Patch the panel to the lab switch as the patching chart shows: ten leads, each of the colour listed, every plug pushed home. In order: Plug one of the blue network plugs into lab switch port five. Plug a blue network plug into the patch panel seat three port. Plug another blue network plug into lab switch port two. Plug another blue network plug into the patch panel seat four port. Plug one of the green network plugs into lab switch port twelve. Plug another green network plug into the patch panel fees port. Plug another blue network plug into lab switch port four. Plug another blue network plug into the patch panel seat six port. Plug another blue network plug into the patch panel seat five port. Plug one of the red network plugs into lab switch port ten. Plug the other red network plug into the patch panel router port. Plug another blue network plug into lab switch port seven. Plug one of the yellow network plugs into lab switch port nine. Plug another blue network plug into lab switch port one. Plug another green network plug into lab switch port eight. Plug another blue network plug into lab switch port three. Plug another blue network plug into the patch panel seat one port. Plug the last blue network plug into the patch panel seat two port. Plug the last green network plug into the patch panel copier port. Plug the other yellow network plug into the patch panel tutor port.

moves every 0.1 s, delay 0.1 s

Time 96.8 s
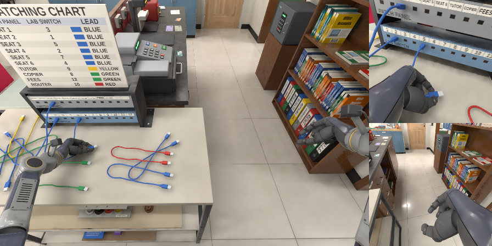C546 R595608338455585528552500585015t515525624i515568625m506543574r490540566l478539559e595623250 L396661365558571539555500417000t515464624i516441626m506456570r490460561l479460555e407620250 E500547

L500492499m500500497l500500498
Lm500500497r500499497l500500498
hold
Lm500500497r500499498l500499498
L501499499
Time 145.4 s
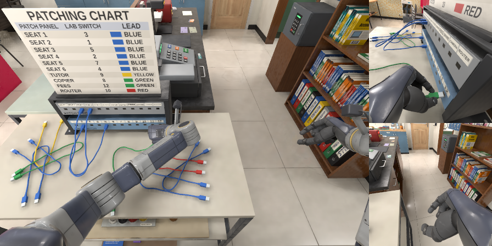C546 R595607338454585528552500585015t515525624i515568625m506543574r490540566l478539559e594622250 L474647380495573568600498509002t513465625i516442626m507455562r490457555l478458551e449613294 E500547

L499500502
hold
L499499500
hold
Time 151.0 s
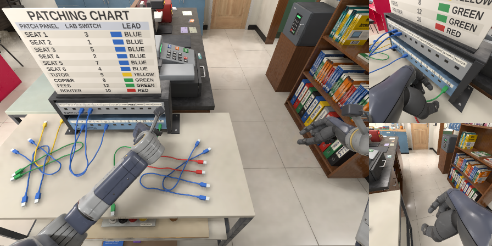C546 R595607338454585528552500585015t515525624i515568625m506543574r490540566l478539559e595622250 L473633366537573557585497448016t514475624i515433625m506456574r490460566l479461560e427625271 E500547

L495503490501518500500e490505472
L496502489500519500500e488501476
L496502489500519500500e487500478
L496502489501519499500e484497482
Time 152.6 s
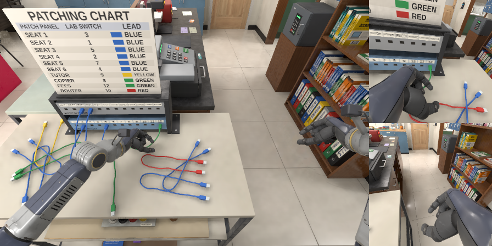C546 R595607338455585528552500585015t515525624i515568625m506543574r490540566l478539559e595622250 L470638351568572510517497401016t514475624i515432625m506456574r490460566l479461560e401614253 E500547

L497503490500519499500
L497502490501519500500
L498502489501519500500
L499502489500519499500
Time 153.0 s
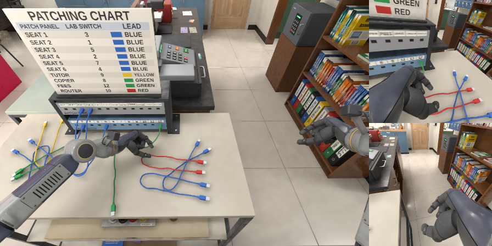C546 R595607338455585528552500585015t515525624i515568625m506543574r490540566l478539559e594622250 L469639346568572491488498401016t514475624i515432625m506456574r490460566l479461560e392604256 E500547

L499502490500519499500
L499502490501519499500
L500502490500519499500
L500502490500519500500
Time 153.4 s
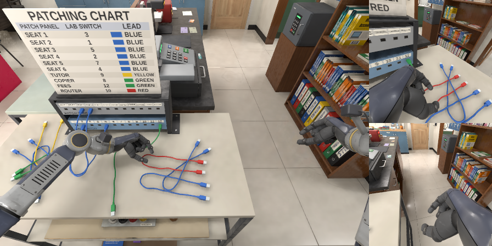C546 R595607338455585528552500585015t515525624i515568625m506543574r490540566l478539559e595622250 L468640341564572472461499408016t514475624i515432625m506456574r490460566l479461560e393604260 E500547

L498502490500519500500
L498503490500519500500e502493519
L499503489500518500500e503493520
L499502489500518500500e505494520
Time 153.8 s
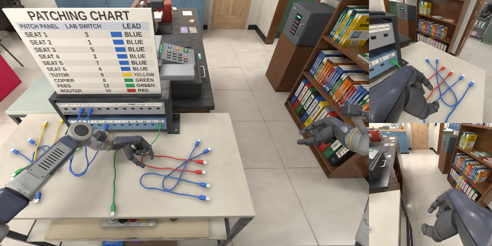C546 R595607338455585528553500585015t515525624i515568625m506543574r490540566l478539559e595622250 L467642337553571455436499423016t514475624i515432625m506456574r490460566l479461560e395603267 E500547

L499502490500519499500e507494521
L499503490500519499500e508493522
L500503490500519500500
L499502489500519500500
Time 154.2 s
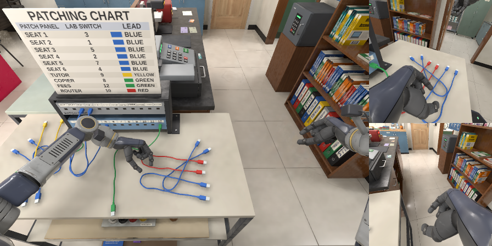C546 R595607338455585528552500585015t515525624i515568625m506543574r490540566l478539559e595622250 L466643332539571441417500444016t514475624i515432625m506456574r490460566l479461560e397600276 E500547

L499502489500518500500
L500502489500517500500
L500502490500516500500
L499502492500513500500
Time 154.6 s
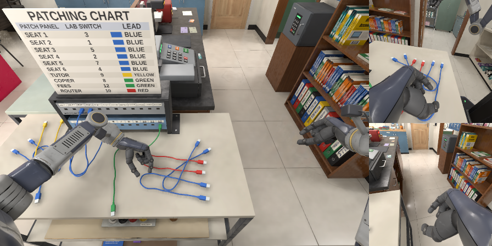C546 R595607338455585528552500585015t515525624i515568625m506543574r490540566l478539559e594622250 L466644327522571433405500468016t514475624i515432625m506456574r490460566l479461560e401598284 E500547

L499501494500509500500
hold
L500500498
hold
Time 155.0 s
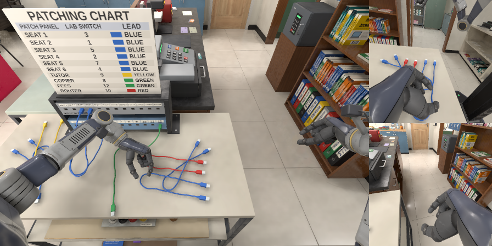C546 R595607338455585528552500585015t515525624i515568625m506543574r490540566l478539559e594622250 L465645325515571431402500479016t514475624i515432625m506456574r490460566l479461560e404597288 E500547

hold
B499504500
B495515500
B490530500
B486542500
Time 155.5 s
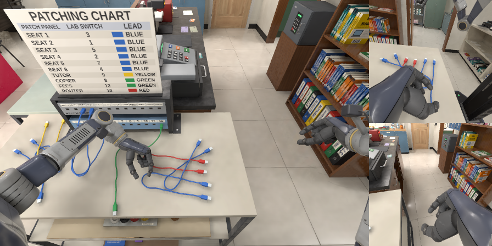C546 R594608338454584528552501585015t515525624i515568625m506543574r490540566l478539559e593622250 L464645325514571431402499479016t514475624i515432625m506456574r490460566l479461560e403597287 E500547

B484549501
B485548501
B487541500
B491528499
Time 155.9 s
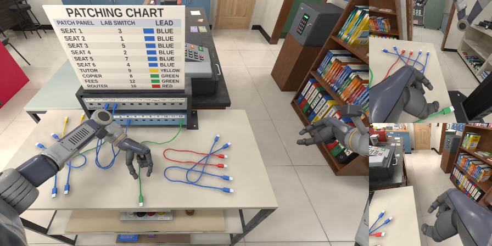C546 R596607338455585528552500585015t515525624i515568625m506543574r490540566l478539559e599623252 L466645326515571431402501479016t514475624i515432625m506456574r490460566l479461560e408597289 E500547

B496512500
hold
hold
hold
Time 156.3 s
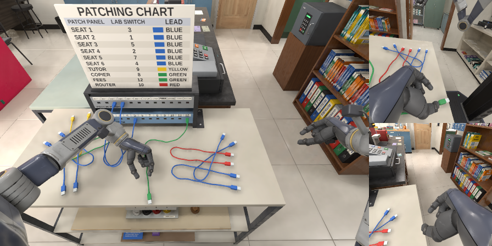C546 R596608339455585528553500585015t515525624i515568625m506543574r490540566l478539559e595622250 L466645326515571431402500479016t514475624i515432625m506456574r490460566l479461560e404597288 E500547

hold
hold
hold
hold
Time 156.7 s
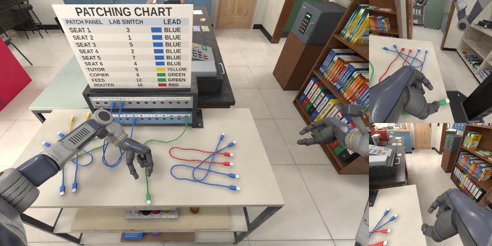C546 R595607338455585528552500585015t515525624i515568625m506543574r490540566l478539559e595622250 L465645325515571431402500479016t514475624i515432625m506456574r490460566l479461560e404597288 E500547

hold
hold
L500505498
L500511498
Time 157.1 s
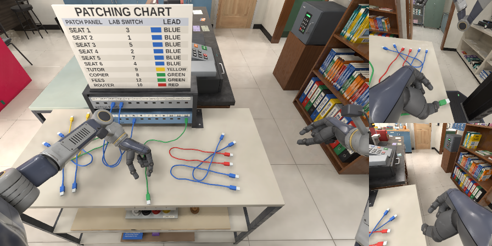C546 R595608338454585528552500585015t515525624i515568625m506543574r490540566l478539559e594622250 L465645325515571431402500479016t514475624i515432625m506456574r490460566l479461560e403597287 E500547

L501518499
L501522500
L501520499
L500514499
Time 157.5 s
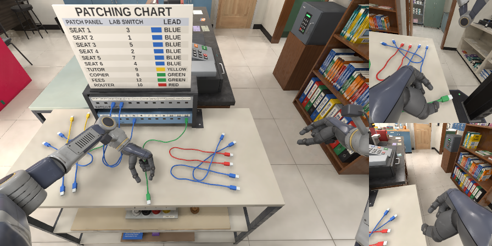C546 R595607338455585528552500585015t515525624i515568625m506543574r490540566l478539559e594622250 L466653325515571431402500479016t514475624i515432625m506456574r490460566l479461560e406600288 E500547

L500507499
hold
hold
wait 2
L501502494
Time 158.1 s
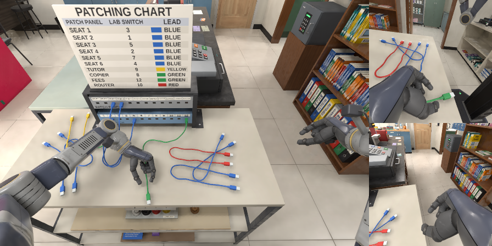C546 R595607338455585528552500585015t515525624i515568625m506543574r490540566l478539559e594622250 L466656325515571431402500479016t514475624i515432625m506456574r490460566l479461560e408601288 E500547

L502504487t501499500i500499500
L504507479500499500500i500500501e492506485
L505510476i500499500e492508482
L504513480t500493499i500505499m500500499r500500499l500500499e496509486
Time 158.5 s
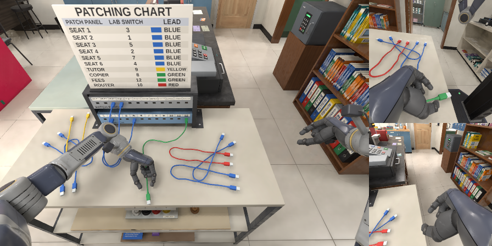C546 R595608338454585528552500585015t515525624i515568625m506543574r490540566l478539559e594623250 L467658320515571431402500478016t515474624i515432625m506456574r490460566l479461560e406603284 E500547

L503514487t500497500i500504500m500501500r500499500l500501500
L501511493t500496500r500499500
L500507496t500497501i500503501m500500501
L500505498i500505500
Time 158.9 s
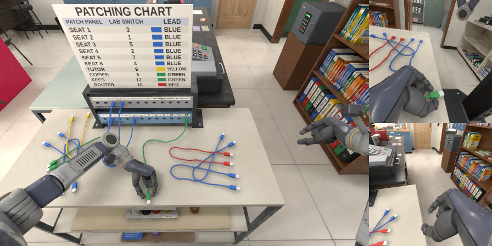C546 R595607338455585528552500585015t515525624i515568625m506543574r490540566l478539559e595622250 L468663314516571431403500478009t516470624i516435625m506457574r490459566l479461560e405606280 E500547

Lt498496500i500505500r500501500
L499505497t498494500i500506500
Lt498494499i500506499
Lt498494499i500507499
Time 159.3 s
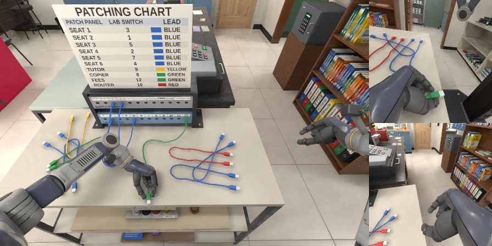C546 R595607338455585528552500585015t515525624i515568625m506543574r490540566l478539559e594622250 L469663315516571431403501478004t517467625i516439626m506456575r490460566l479462560e405607280 E500547

Lt498489496i501512496m500500499r500500499l500499499
L498504497t500479492i503522491m500500497r500500497l501500498
L497502497t502471487i506530485l501500497
L497498498m500500497r500500497l501500497
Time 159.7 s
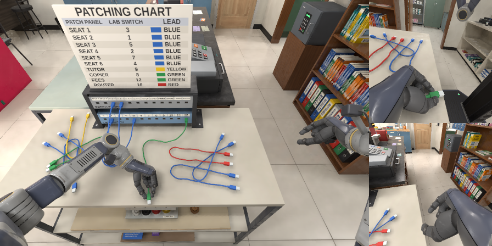C546 R595607338454585528552500585015t515525624i515568625m506543574r490540566l478539559e594622250 L469663314517571431403501478001t516464625i515441626m506456573r490460565l479461559e405607280 E500547

L498493498i506529486m500500497r500500497
L500489498t502475489i505526488m500500497r500500497l501500497
L500488499t500483494i503518493m500500497r500500497
L500492499t500487496i502515495m500500497r500500497l500500498
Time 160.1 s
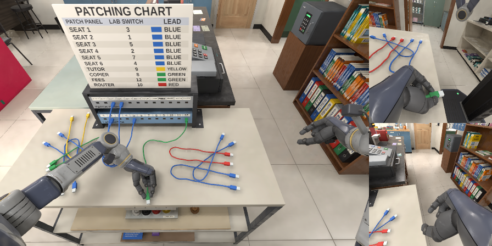C546 R595607338455585528552500585015t515525624i515568625m506543574r490540566l478539559e595622250 L469661314516571431402500478000t517464624i516441626m506456570r490460561l479461555e404606278 E500547

Lm500500497r500499497l500499498
Lm500500497
Lm500500497
L500499499500499500500t501485495m500500497r499499499l500499499
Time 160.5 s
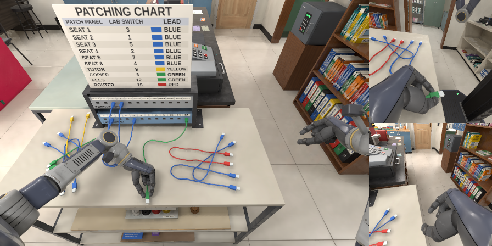C546 R595607338455585528552500585015t515525624i515568625m506543574r490540566l478539559e595622250 L468659314516571431402500478002t516465625i516442626m507456566r491460558l479460553e404606278 E500547

L500497500500497500500
L499494501500494500500
L499491504501489500500m500499499r500499499l500499499e492499488
L500490506501485500500e490500484
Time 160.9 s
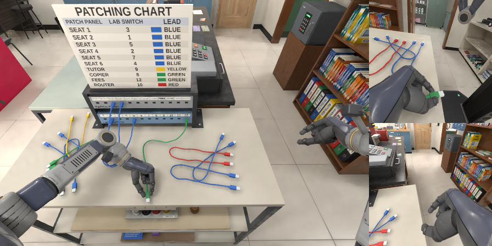C546 R595607338455585528552500585015t515525624i515568625m506543574r490540566l478539559e595622250 L468658314519571432404500473002t516465625i516442626m507456563r490459557l479459552e403606277 E500547

L500490509501483500500
L500490512500482500500r500498499
L499490514500482500500
L499490514501482500500
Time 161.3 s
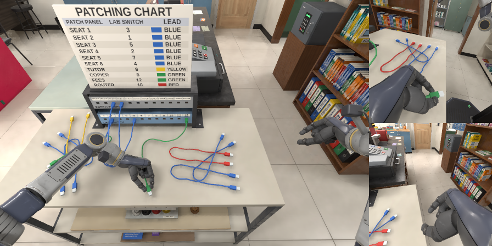C546 R595607338455585528552500585015t515525624i515568625m506543574r490540566l478539559e595622250 L469654319535571439413500450002t516465625i516442626m507455563r490458556l478458551e399607269 E500547

L500490514501481500500
L501490514501481500500e496502484
L501490513501482500500
L500490513501482500500
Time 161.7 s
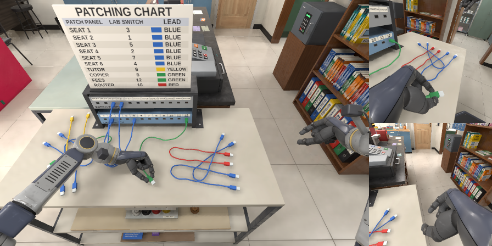C546 R595607338455585528552500585015t515525624i515568625m506543574r490540566l478539559e594622250 L470649326550572452431500428002t516465625i516442626m507455563r490457556l478458551e397609261 E500547

L501489513500481500500
L502489512500481501500
L502490512501481501500e497500489
L502491512501482500500e497499490
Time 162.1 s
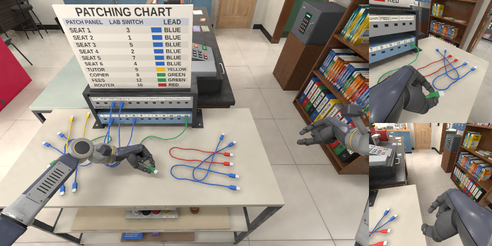C546 R595608338455585528552500585015t515525624i515568625m506543574r490540566l478539559e594622250 L471645333561573468453500411002t516465625i516442626m507455563r490457556l478458551e397610255 E500547

L502491512501482500500
L502491512500481501500
L502490512500481501500
L502489513500482501500
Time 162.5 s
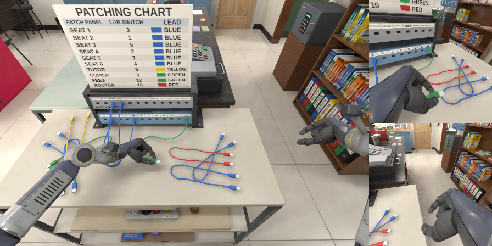C546 R595608338455585528552500585015t515525624i515568625m506543574r490540566l478539559e594623250 L472641340567573487480500402002t516465625i516442626m507455563r490457556l478458551e396610251 E500547

L503489513500482500500
L503490513500481500500
L503490513500481501500
L502490513501481501500t502484494i503516494
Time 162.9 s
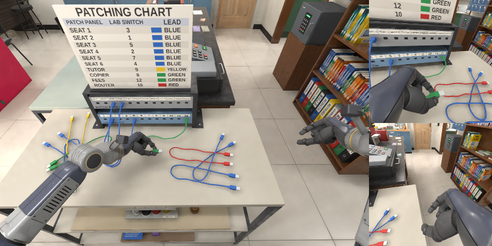C546 R595608338455585528552500585015t515525624i515568625m506543574r490540566l478539559e594623250 L473637346567574505508500400002t516465625i516442626m507455563r490457556l478458551e400614251 E500547

L501490513501481501500
L501490514500481501500
L502490513500481501500t502481493i503519492
L503490513500481501500t502484495i502516494
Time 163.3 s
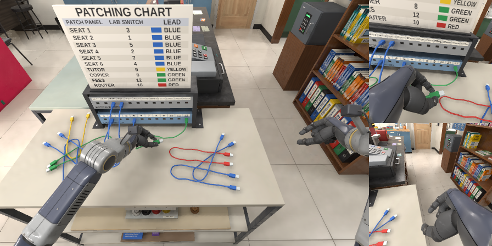C546 R595608338455585528553500585015t515525624i515568625m506543574r490540566l478539559e594623250 L474632354562575524535501406002t516465624i516442626m507455563r490457556l478458551e412622253 E500547

L503490513500481501500t502481494i503518493e517504522
L503491513500481501500t502483494i503516494e512500526
L503491513500481501500t501485495i502514495e511497530
L504491513500481500500e511494533
